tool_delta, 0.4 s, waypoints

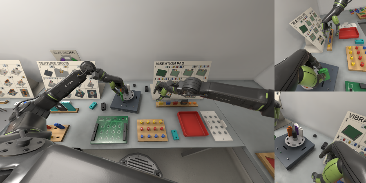R 120 452 362, -41 91 -7, -18 0 98, 28, tips 15 17 124, 15 77 125, 6 43 74, -10 40 66, -21 39 59. L -103 433 368, 23 92 -31, -87 5 -50, 0, tips 15 -39 124, 16 -58 125, 7 -45 63, -10 -42 56, -22 -42 51. Base. Camera 616, 0 75 66, 100 0 0

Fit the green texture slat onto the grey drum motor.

R500500500t500500500i500500499m500500500r500500500l500500500 L482417501507499487500t504471485i506528486m500500501r500500500l501500500
